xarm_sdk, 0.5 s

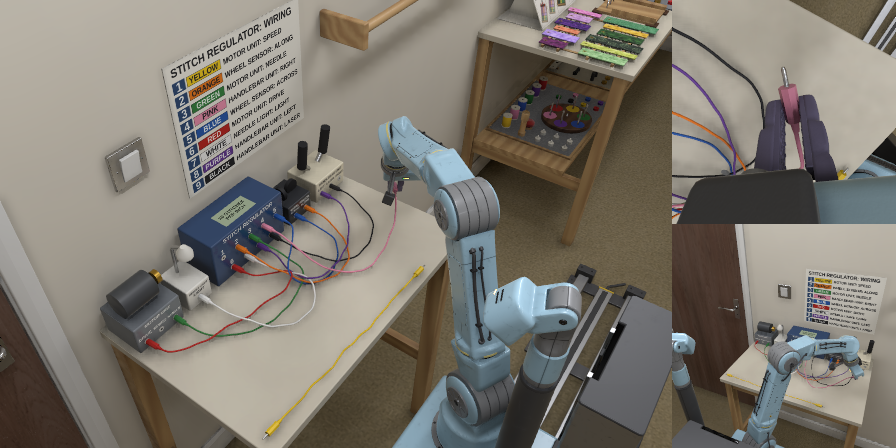R 477 -305 961, 18 -25 -95, -80 -59 1, 12. Base. Camera -134 749 1939, 44 -59 -67, -80 -59 -1
arm.set_servo_cartesian([476.8, -304.8, 961.1, 179.7, -17.9, -53.5])
arm.set_gripper_position(137)
base.move(0.0, 0.0, 0.0)

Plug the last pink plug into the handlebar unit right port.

arm.set_servo_cartesian([517.2, -317.7, 958.4, 180.0, -17.8, -33.4])
arm.set_gripper_position(0)
base.move(0.0, 0.1, 0.0)
